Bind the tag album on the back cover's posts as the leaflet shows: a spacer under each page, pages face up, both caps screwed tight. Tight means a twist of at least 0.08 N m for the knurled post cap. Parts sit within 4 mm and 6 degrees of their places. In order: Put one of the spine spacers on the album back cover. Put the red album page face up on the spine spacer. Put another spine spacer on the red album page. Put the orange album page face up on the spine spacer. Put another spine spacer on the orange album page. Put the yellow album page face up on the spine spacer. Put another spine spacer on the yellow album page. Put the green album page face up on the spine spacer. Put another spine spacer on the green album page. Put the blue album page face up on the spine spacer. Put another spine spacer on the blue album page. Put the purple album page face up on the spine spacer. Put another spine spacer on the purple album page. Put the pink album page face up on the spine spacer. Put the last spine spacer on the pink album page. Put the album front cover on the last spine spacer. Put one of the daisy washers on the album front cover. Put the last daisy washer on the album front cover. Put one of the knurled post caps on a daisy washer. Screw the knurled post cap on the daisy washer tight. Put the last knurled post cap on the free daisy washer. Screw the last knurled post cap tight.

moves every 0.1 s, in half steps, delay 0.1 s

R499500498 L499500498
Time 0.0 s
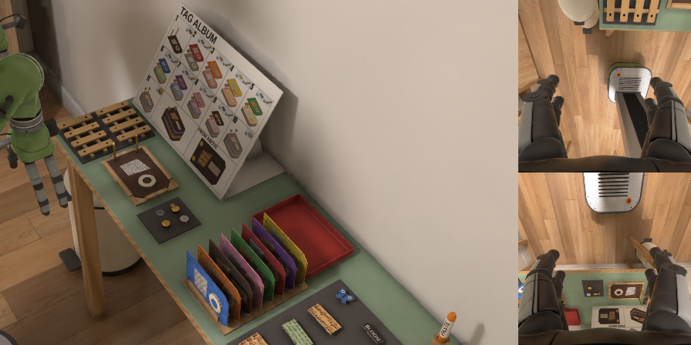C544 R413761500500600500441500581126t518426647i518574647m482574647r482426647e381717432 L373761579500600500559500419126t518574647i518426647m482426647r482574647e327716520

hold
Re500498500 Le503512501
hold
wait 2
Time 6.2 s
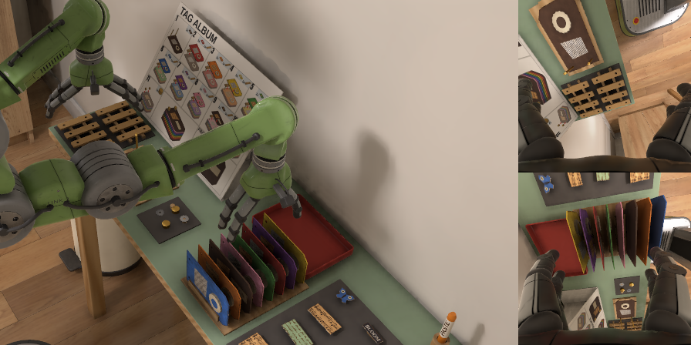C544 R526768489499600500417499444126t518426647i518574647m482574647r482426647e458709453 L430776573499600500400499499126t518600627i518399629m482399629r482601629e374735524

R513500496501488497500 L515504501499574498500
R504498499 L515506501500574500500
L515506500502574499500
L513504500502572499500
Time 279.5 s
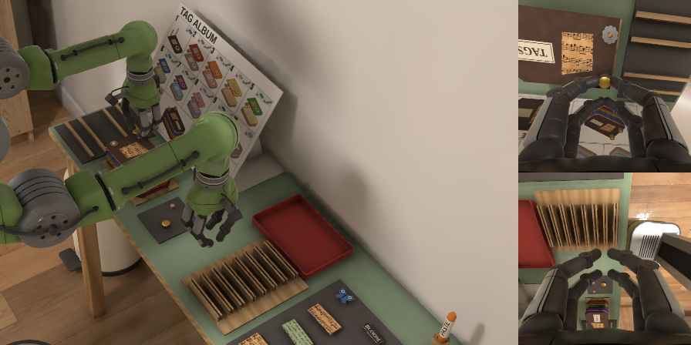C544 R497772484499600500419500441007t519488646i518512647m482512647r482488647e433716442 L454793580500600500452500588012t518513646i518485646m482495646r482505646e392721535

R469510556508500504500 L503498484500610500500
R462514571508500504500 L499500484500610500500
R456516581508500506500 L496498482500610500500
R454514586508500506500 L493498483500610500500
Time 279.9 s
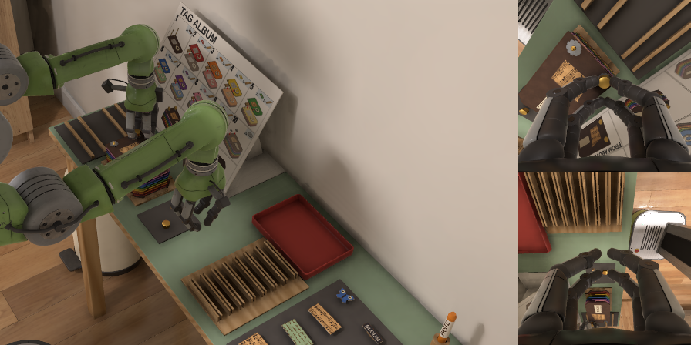C544 R488775501495600506419500441007t519488646i518512647m482512647r482488647e433718446 L454792576500600500543500590012t518513646i518485646m482495646r482505646e390724533

R452514588510500505500 L489500485500610500500
R452516588511500507500 L488500487500610500500
R452516587511500507500 L486498488500606500500
R452516587513500507500 L487498492500590500500
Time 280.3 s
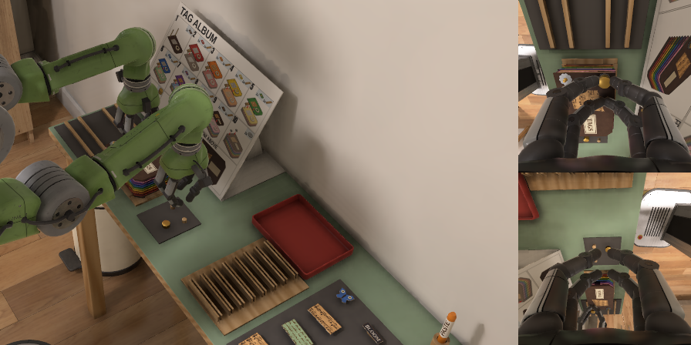C544 R479779519491599511419499441007t519488646i518512647m482512647r482488647e434721453 L452793574500600500592500539012t518513646i518485646m482495646r482505646e388727531

R454514586512500505500 L488500495500566500500t500490496i500514495m500515493r500485493
R456514581510500505500 L493500498500536500500t500497499i500505499m500505498r500495498
R459514576510502505500 Lt500501500i500499500m500499500r500501500
R467512563510502505500 Lt500501500i500499500m500499500r500501500
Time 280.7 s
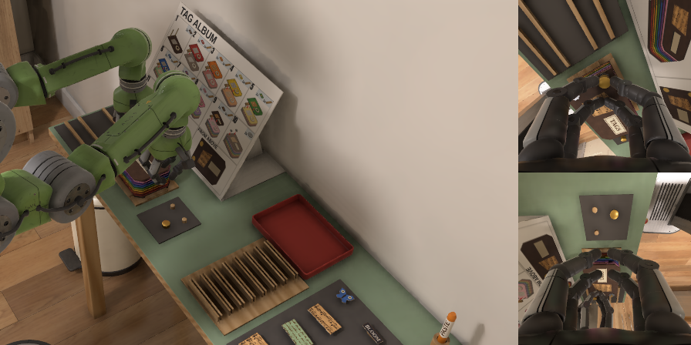C544 R468783539486597518419499441007t519488646i518512647m482512647r482488647e435722462 L451793573500600500600500508015t518515646i518484646m482493647r482507647e386728530

R471512549508500504500 L499498498500496500500t500502500i500498500m500498500r500502500
R475514539 L501498497500478500500t500502500i500498500
R474516538504500501500 L506498498500454500500t500506500i500494500m500493500r500507500
R475520535 L511498501500428500500t500506500m500488500r500512500
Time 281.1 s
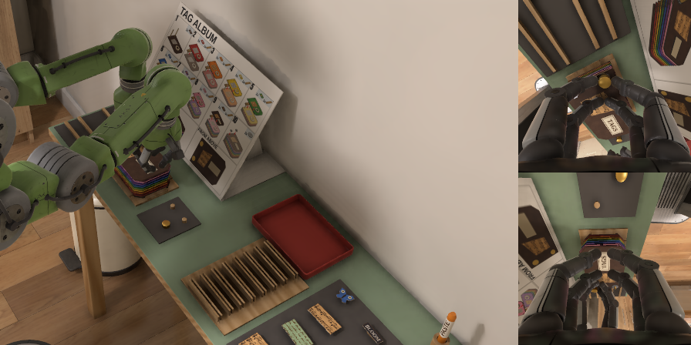C544 R462786549484597521419500441007t519488646i518512647m482512647r482488647e435723467 L452793573500600500595500533023t518519646i518480646m482489647r482510647e387728530

R477522533 L512498505500412500500t500504500i500497500
R483518524 L511498507500406500500t501500500i500501500
R488512514 L509498510500402500500t500498500
R495510504 L506498511500402500500
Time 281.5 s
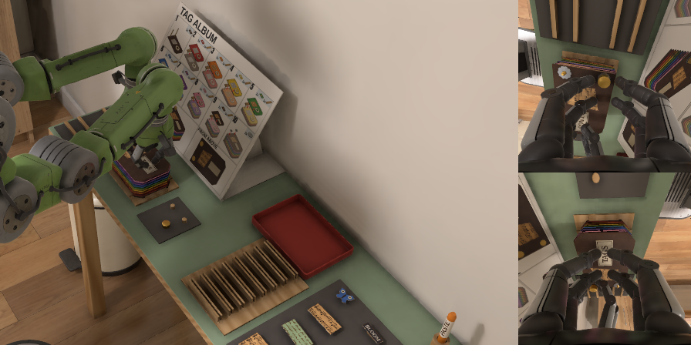C544 R459790554484597521419500441007t519488646i518512647m482512647r482488647e434723471 L454793576500600500549500587025t519520646i518480646m482480647r482520647e390725532

R497508499 L504498511500404500500
R499508496 L502496512500404500500
R499508496 L499498511500406500500
L499498509502422499500
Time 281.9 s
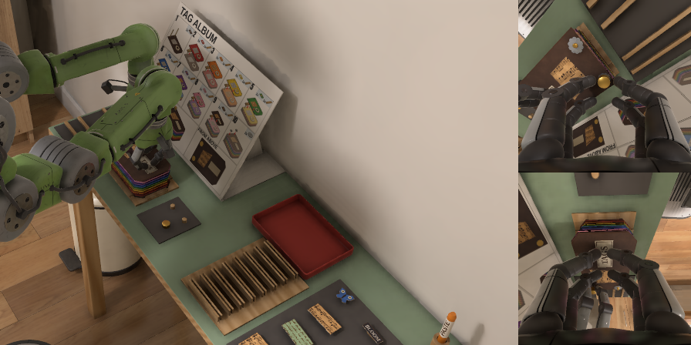C544 R458791554485596521419500441007t519488646i518511646m482512647r482488647e434723471 L455792579500600500480500598024t518520646i518480646m482480647r482520647e392722534

Ri500502501 L498500507500442500500t500498500i500502500m500503500r500497500
L499500504500468500500t500495500i500504500m500505500r500495500
Li500504500m500505500r500495500
Lt500495500i500504500m500505500r500495500e495538497
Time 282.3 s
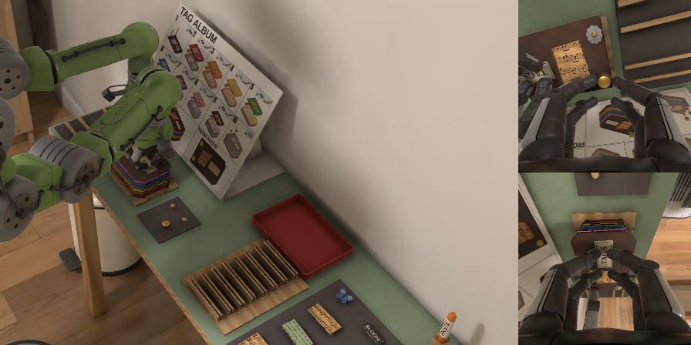C544 R459791554485597521419500441007t519488646i518511646m482512647r482488647e434723471 L455793580500600500461500592017t518515646i518483646m482484647r482515647e392721535

Ri500503502 Lt500495500i500501500m500505500r500495500e495538497
R499506496 Lt501500500i500499500m500505500r500495500e495538497
Lt500501500m500505500r500495500e495538497
Lm500505500r500494500e495538497
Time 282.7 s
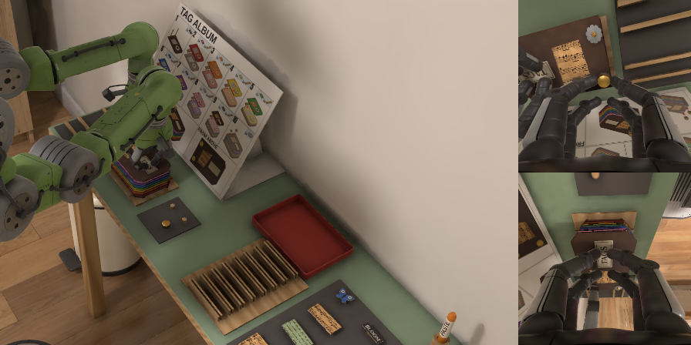C544 R459791554485597521419500441007t519488646i518511646m482512647r482488647e434723471 L454793580500600500461500592017t519515647i518482647m482489647r482511647e392721535

Ri500504502 Lm500505500r500494500e495538497
Ri500504503 Lt500499500i500501500r500497500e495538497
Lt500493497i500509497m500507496r500493496e495538497
Ri500505503 Lt500487495i500516494m500515492r500486492e495538497
Lt500485493i500521491m500519489r500481489e495538497
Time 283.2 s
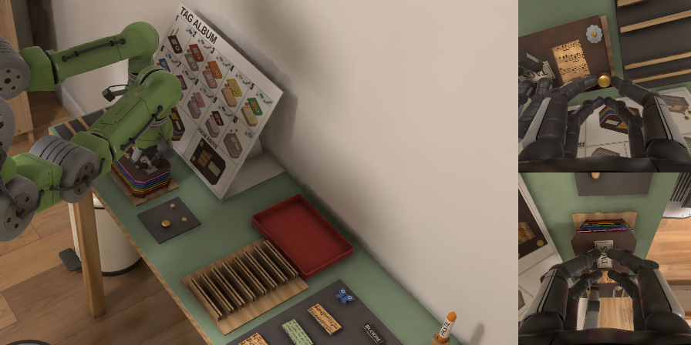C544 R459791554485597521419500441007t519488646i518511646m482512647r482488647e434723471 L454793580500600500461500592012t518513646i518485646m482495645r482505645e392721535

Lt500486494
Li500519492m500518491
Ri500506502 L499496496
hold
Ri500506503
Ri500506503
hold
Ri500506503
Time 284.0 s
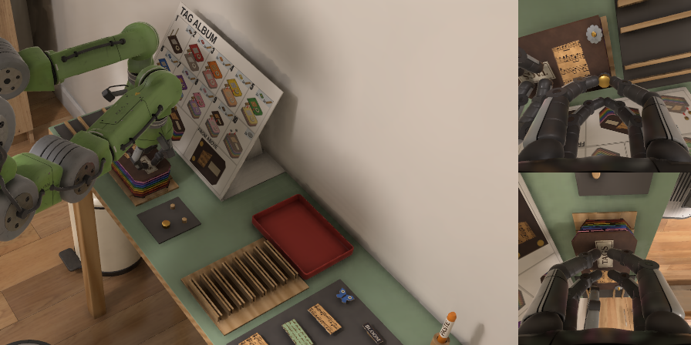C544 R459791554485597521419500441007t519488646i518511646m482512647r482488647e434723471 L454793579500600500461500592012t518513646i518485646m482495645r482505645e392721535

L501498496500510500500
Ri500507503 L502498493500532500500
L503498489500558500500
L502498487500580500500
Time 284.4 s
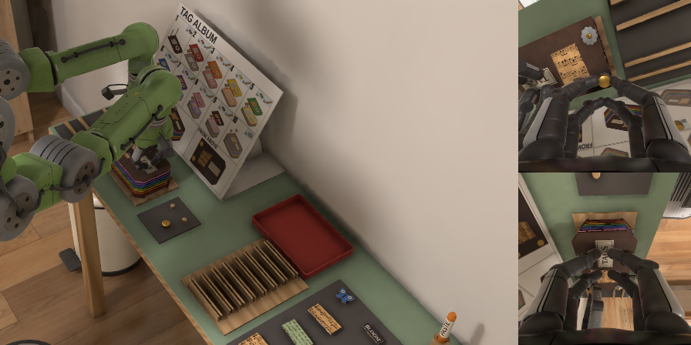C544 R459791554485597521419500441008t519488646i518512647m482512647r482488647e434723471 L455793578500600500492500600012t518513646i518485646m482495645r482505645e392722534

L499498484500590500500
L497498484500594500500
L495498485500594500500
L491498486500596500500
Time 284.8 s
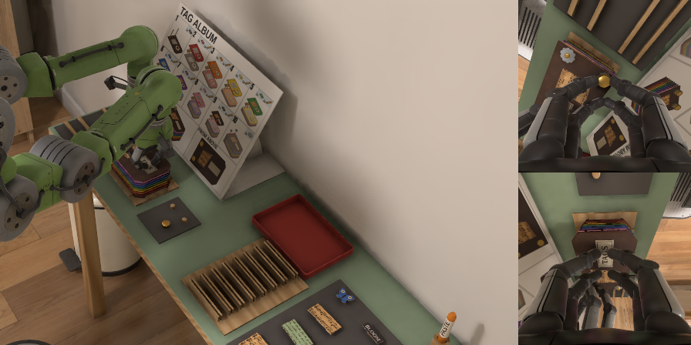C544 R459791554485597521419500441008t519488646i518512647m482512647r482488647e434723471 L454793575500600500560500580012t518513646i518485646m482495645r482505645e390724533

L489498487500596500500
L488498489500594500500
Ri500507502 L489498491500584500500
L490498495500568500500
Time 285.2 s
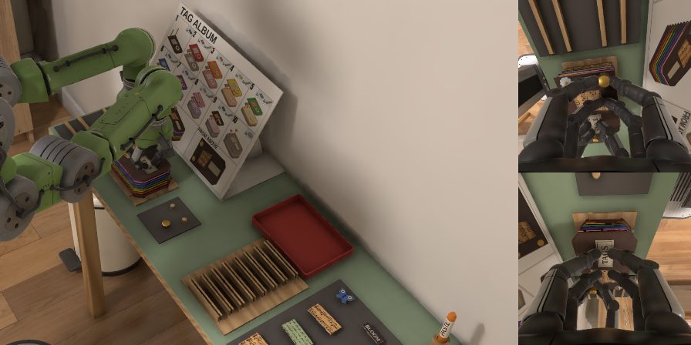C544 R459791554485597521419500441008t519488646i518512646m482512647r482488647e434723471 L452793573500600500597500526012t519513646i518485646m482495645r482505645e388727531

L493498498500546500500t500493498i500510497m500509496r500491496
Ri500507503 Lt499500500i500501500m500501500r500499500
L499498498t500501500i500499500m500499500r500501500
Lt500502500i500499500m500499500r500501500
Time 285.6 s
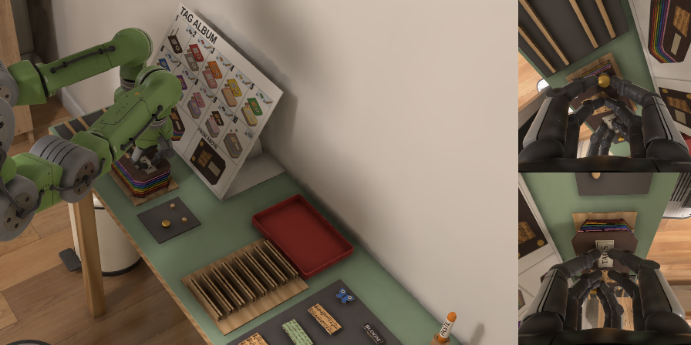C544 R459791554485597521419500441008t519488646i518512646m482512647r482488647e434723471 L451793573500600500599500512017t519515647i518482647m482493646r482507646e387728530

Ri500507503 Lt500502499i500499499m500498499r500502499
Lt500503499i500498499m500498499r500502499
Lt500505500i500494500m500489500r500511500
Lt500504500i500494500m500489501r500511501
Li500497500r500510501
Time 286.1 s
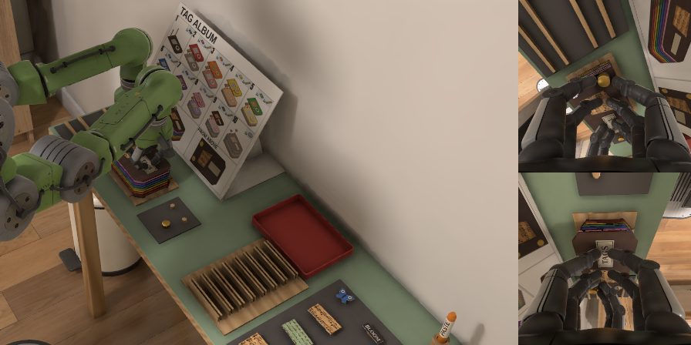C544 R459791554485597521419500441008t519488646i518512646m482512647r482488647e434723471 L451793573500600500599500513025t519519646i518478646m482485646r482515646e387728530

Li500500501m500495501
Li500503500
hold
L499498498502492499500t500500501
L502498499502476499500i500501500
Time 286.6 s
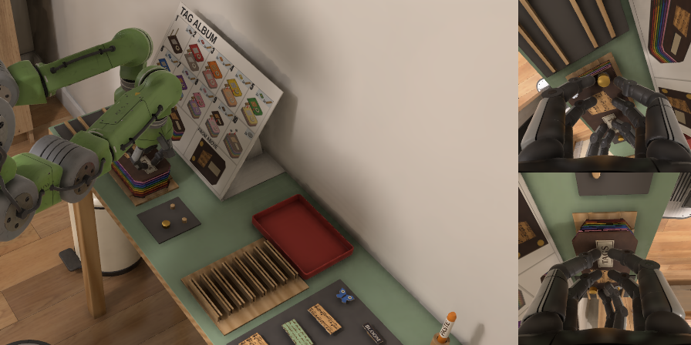C544 R459791554485597521419500441008t519488646i518512646m482512647r482488647e434723471 L451793573500600500599500515025t519520646i518479646m482480647r482520646e387728530

L504498501500458500500
L507498502500440500500
L508498504500438500500
L507498502500450500500
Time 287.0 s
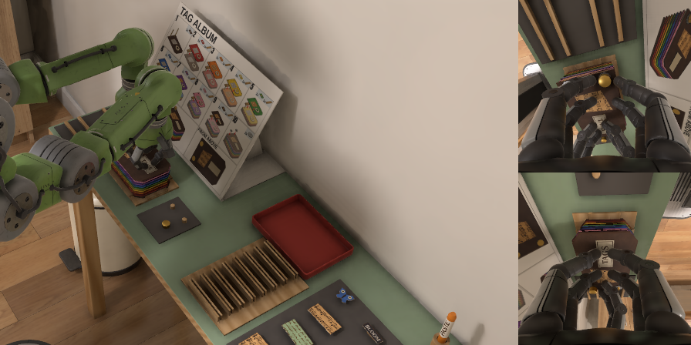C544 R459791554485597521419500441008t519488646i518512646m482512647r482488647e434723471 L453792574500600500588500547024t519520647i518480646m482480647r482520646e388726531

L504498501500466500500
hold
hold
hold
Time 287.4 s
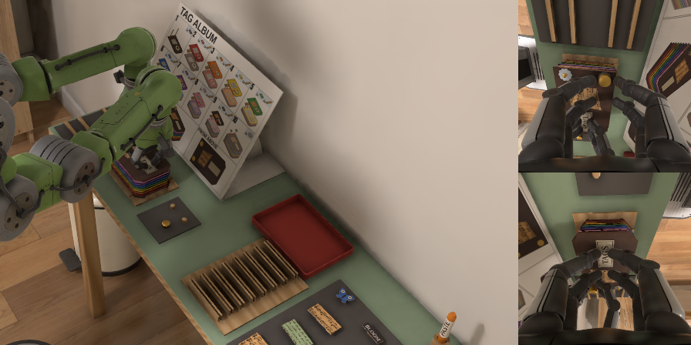C544 R459791554485597521419500441008t519488646i518512646m482512647r482488647e434723471 L453792574500600500577500564024t519520647i518480646m482480647r482520646e389725531

Ri500507504 L499500498
Lt500496500i500502500m500503500r500498500
Lt500494500i500505500m500505500r500495500
Ri500507503 Lt500494500m500505500
Lt500494500i500505500m500505500r500495500
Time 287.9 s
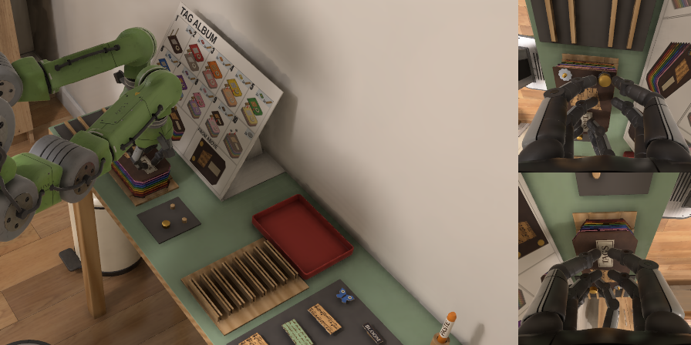C544 R459791554485597521419500441008t519488646i518512647m482512647r482488647e434723471 L453792574500600500577500564016t519515647i518483647m482484647r482516646e389725531

Lt500499500i500505500m500505500r500495500
Lt500500499i500500499m500505500r500495500
Ri500507502 L499500498m500506500r500495500
Li500499500m500506500r500495500
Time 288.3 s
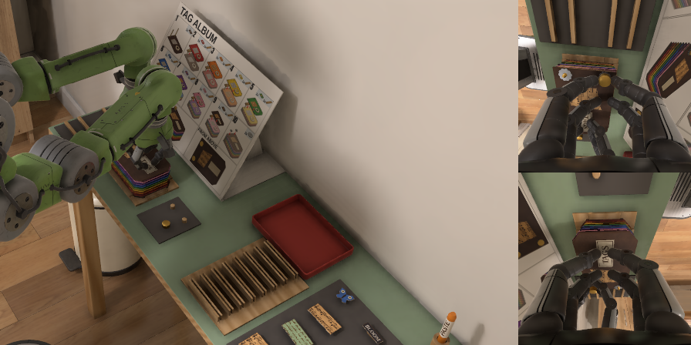C544 R459791554485597521419500441008t519488646i518512647m482512647r482488647e434723471 L453793574500600500577500564016t519516647i518483646m482490647r482511647e389725531

Lm500506500r500495500
Lr500495500
Lt500495499i500507498m500507497r500494498
L499498498500508500500t500486494i500521491m500520489r500481490
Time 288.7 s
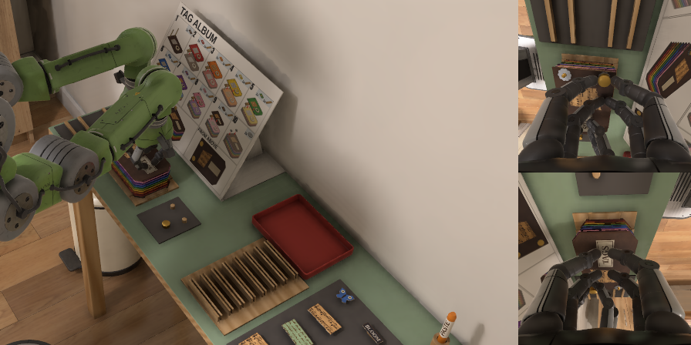C544 R459791554485597521419500441008t519488646i518512647m482512647r482488647e434723471 L454793574500600500577500564016t519515647i518483647m482494647r482507647e389725531

L497498497500518500500t500477489i500532483m500531479r500470480
L496498495500526500500t500475487i500535480m500533476r500467477
L494498495500534500500t500475486m500534476r500467477
L494498495500536500500m500533477
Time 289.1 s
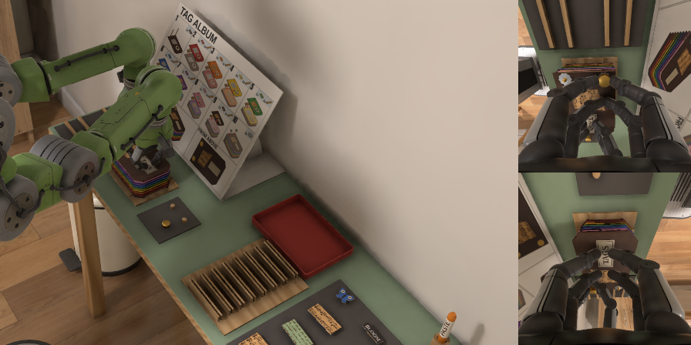C544 R459791554485597521419500441009t519488646i518513647m482512647r482488647e434723471 L453793573500600500588500548011t519513646i518485646m482496645r482505645e388726531

Ri500506502 L492496496501536502500t499476487
L492496496501538502500i500535480
L493498498500536500500
L495498497500530500500
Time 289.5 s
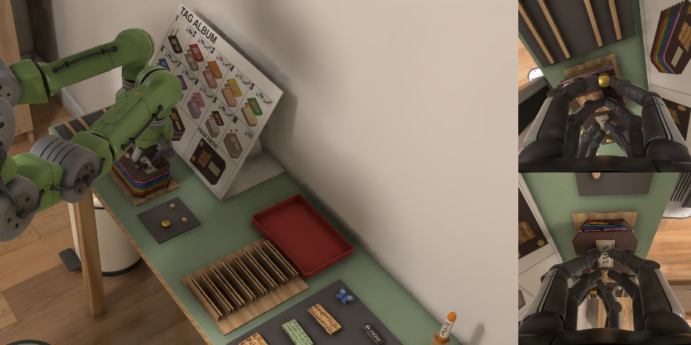C544 R459791554485597521419500441009t519488646i518513646m482512647r482488647e434723471 L452793573500600500597500522011t519512646i518485646m482496646r482505645e387727531

L495496497502522499500
L497498499502512499500
L498498501500504500500
hold
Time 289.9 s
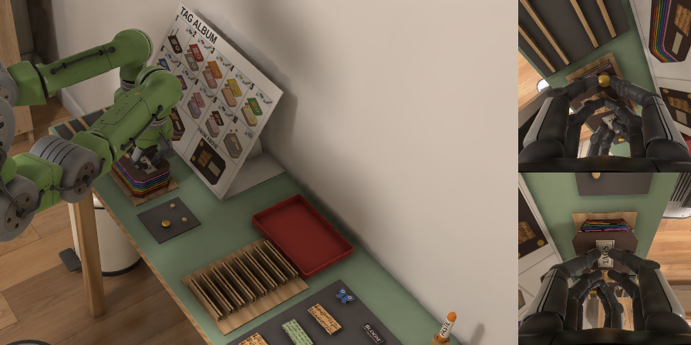C544 R459791554485597521419500441009t519488646i518513646m482512647r482488647e434723471 L451793573500600500599500512011t519512646i518485646m482496646r482505645e387728530

Ri500505503 L500496500
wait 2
Lt500482491i500527486m500526484r500474485
Lt500494498i500510497m500510496r500491496
Lt500501500i500499500m500499500r500501500
Lt500501500i500499500m500499500r500501500
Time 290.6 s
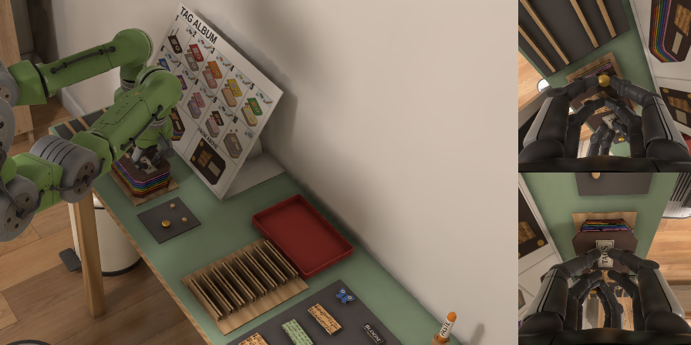C544 R459791554485597521419500441008t519488646i518512647m482512647r482488647e434723471 L451793573500600500599500512015t519514646i518483647m482494646r482507646e387728530

Lt500501499i500499499m500498499r500501499
Lt500502499i500499499m500498499r500501499
Ri500506502 Lt500505500i500495500m500493500r500507500
Lt499507501i500493500m500488501r500511501
Lt499504501i500495500m500489501
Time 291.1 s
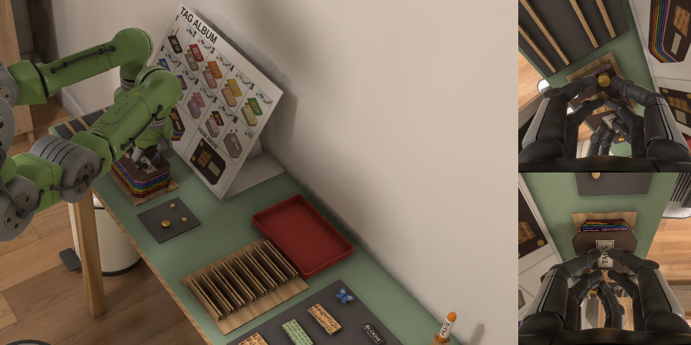C544 R459791554485597521419500441008t519488646i518512647m482512647r482488647e434723471 L451792573500600500599500512024t519519646i518479646m482488646r482513646e387728530

Lt500501500i500499500
Lt500499500i500503500m500496500r500503500
hold
Lr500501500
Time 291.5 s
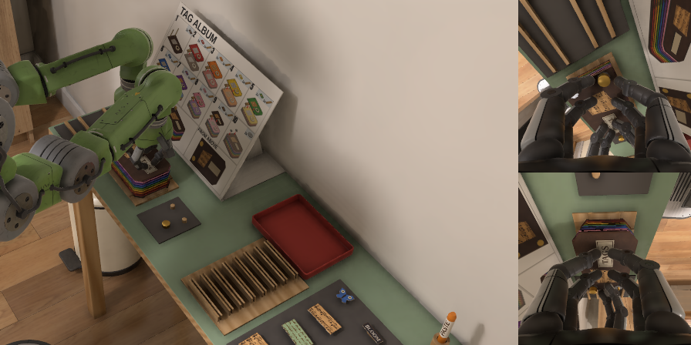C544 R459791554485597521419500441008t519488646i518512646m482512647r482488647e434723471 L451793573500600500599500512024t518520646i518480646m482480646r482519646e387728530

hold
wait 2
L503498501500474500500
L507498502500450500500
L509498501500442500500
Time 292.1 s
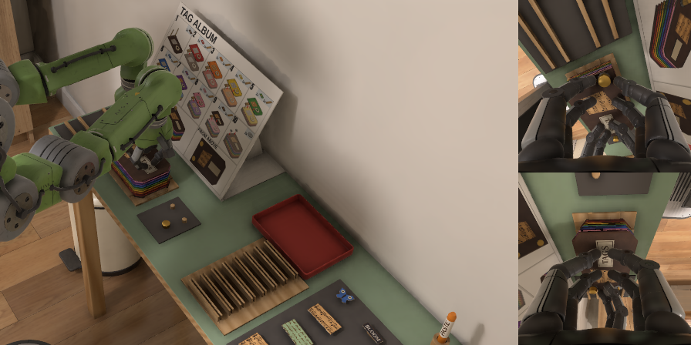C544 R459791554485597521419500441008t519488646i518512646m482512647r482488647e434723471 L452792573500600500593500536024t518520646i518480646m482480646r482519646e388727531

L507498502500444500500
L504498501500466500500
Ri500505503
L499500498502498499500
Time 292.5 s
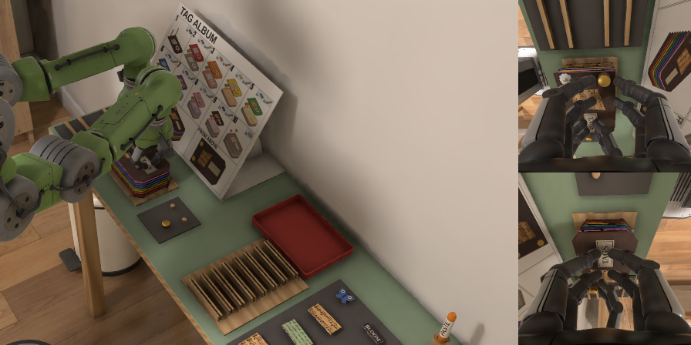C544 R459791554485597521419500441008t519488646i518512647m482512647r482488647e434723471 L453792574500600500584500554024t518520646i518480646m482480646r482519646e389726531

hold
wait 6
Ri500506502 L499500498
Lt500497500i500502500m500503500r500498500
Lt500495500i500504500m500505500r500495500
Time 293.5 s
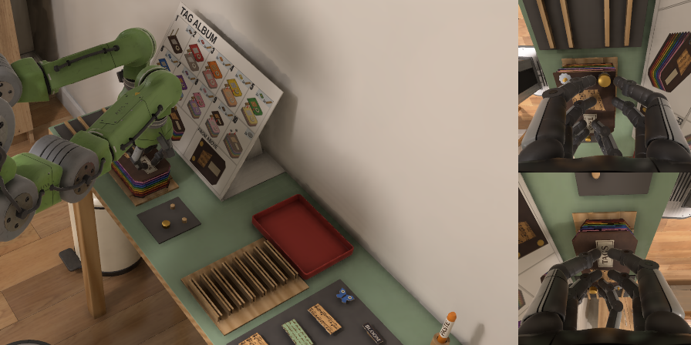C544 R459791554485597521419500441008t519488646i518512647m482512647r482488647e434723471 L453793574500600500584500555023t518519647i518480646m482480646r482519646e388726531

Li500504500
Lt500495500i500504500m500505500r500495500
Lt500495500i500504500m500505500r500495500
Lt500501500i500499500m500505500r500495500
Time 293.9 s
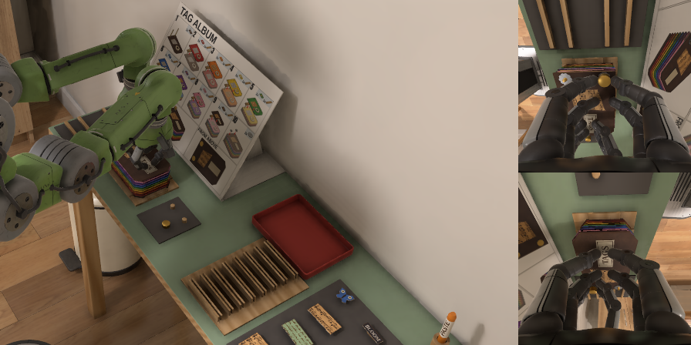C544 R459791554485597521419500441008t519488646i518512647m482512647r482488647e434723471 L453793574500600500584500555015t518514647i518483647m482487647r482513647e388726531

Lt500501500i500499500m500505500r500495500
Ri500505502 Lm500505500r500495500
Lm500505500r500495500
Lm500505500r500495500
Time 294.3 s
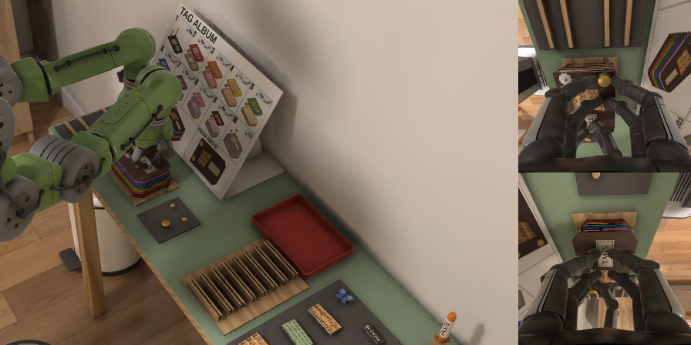C544 R459791554485597521419500441008t519488646i518512646m482512647r482488647e434723471 L453793574500600500584500555017t518516647i518482647m482492647r482508647e388726531

L499500498498502501500t500494498i500508498m500506497r500494497
L497500499498510501500t500484493i500522491m500520489r500480489
L497498499500518500500t500475487i500534482m500531479r500469479
L495498497502528499500t500474486i500536479m500533477r500467477
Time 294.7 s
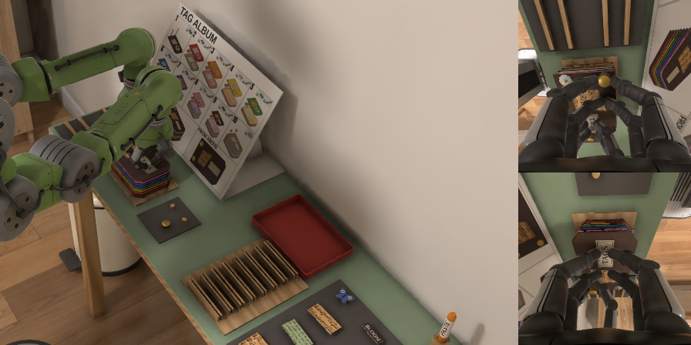C544 R459791554485597521419500441008t519488646i518512646m482512647r482488647e434723471 L453793574500600499588500548012t518513646i518485646m482495645r482505645e389726531

L492498496502534499500m500532478r500468478
L492498496500538500500
L493498498500538500500i500534480
Ri500505503 L496496499501532502500
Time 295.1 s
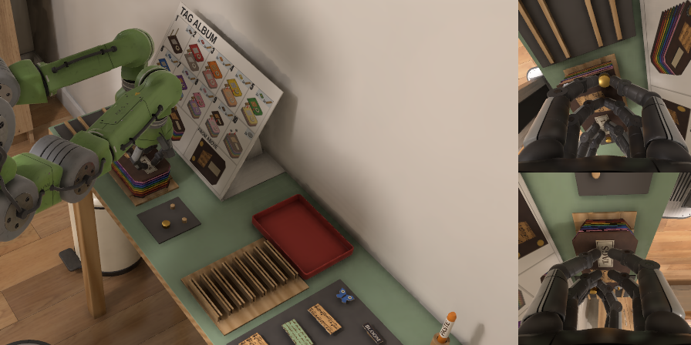C544 R459791554485597521419500441008t519488646i518512646m482512647r482488647e434723471 L452793573500600500597500523011t519513646i518486646m482495645r482505645e387727530

L496496499501522502500
L497498499500512500500
hold
hold
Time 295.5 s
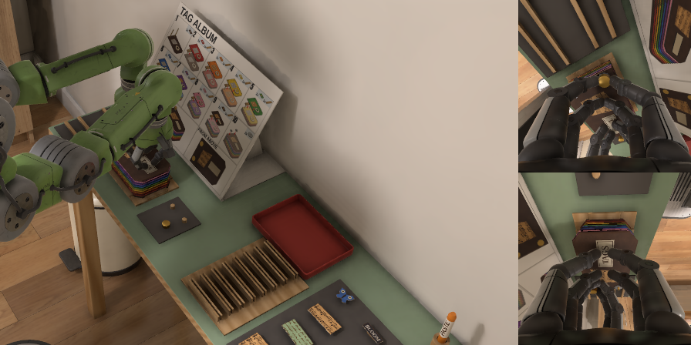C544 R459791554485597521419500441008t519488646i518512647m482512647r482488647e434723471 L451793573500600499599500513011t519513646i518486646m482495645r482505645e387728530

hold
Ri500505502
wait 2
Lt499487495i500519492m500517491r500483491
Lt500501500i500501500m500501500r500499500
Li500499500m500499500r500501500
Lt500501500i500499500m500499500r500501500
Lt500501499i500499499m500499499r500501499
Lt500502499i500498499m500498499r500502499
Lt500507500i500494500m500489500r500511500
Lt499506500i500494500m500489501r500512501
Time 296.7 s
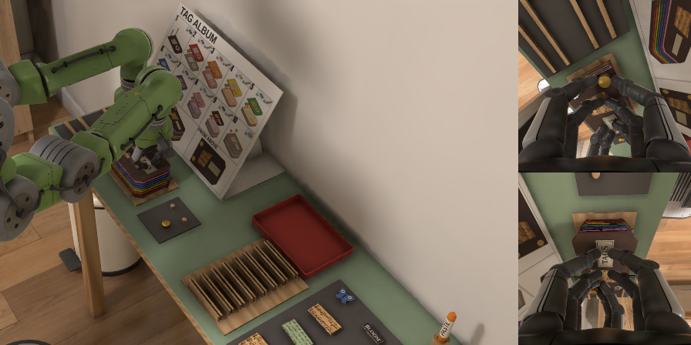C544 R459791554485597521419500441008t519488646i518512647m482512647r482488647e434723471 L451793573500600500599501512020t519518646i518481646m482490645r482509645e387727531

Lt499503500i500497500
Lt499499500i500501500m500495501
hold
Lr500501500
